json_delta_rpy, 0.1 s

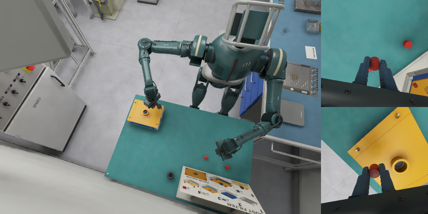R 365 -421 140, 0 0 -100, 90 -44 0, 21. L 551 66 103, 0 0 -100, 85 52 0, 21. Base. Camera 817 -179 1251, -37 -16 -91, -28 96 -5

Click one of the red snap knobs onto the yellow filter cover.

{"right": {"position": {"x": -3.5, "y": -27.8, "z": -1.6}, "rotation": {"roll": 0.2, "pitch": 0.1, "yaw": 1.1}, "grip": 0.00}, "left": {"position": {"x": -12.2, "y": -22.9, "z": 6.5}, "rotation": {"roll": 0.1, "pitch": -0.2, "yaw": -0.6}, "grip": 0.00}}
